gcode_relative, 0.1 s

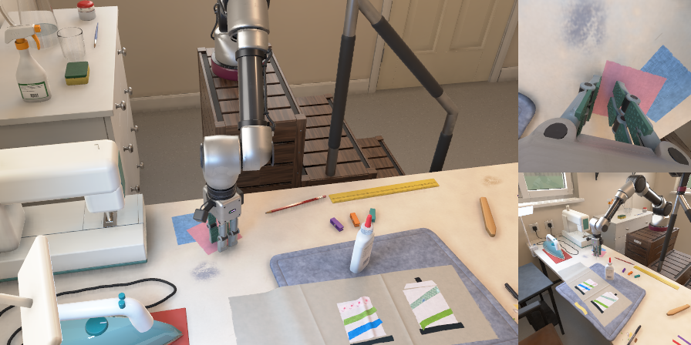R 406 568 19, 0 0 -100, 43 -90 0, 24. Camera 502 1416 911, -16 -76 -63, -98 19 2

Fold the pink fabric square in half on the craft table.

G91 G1 X0.0 Y0.0 Z0.0 A0.0 B0.0 C0.0 S22.1
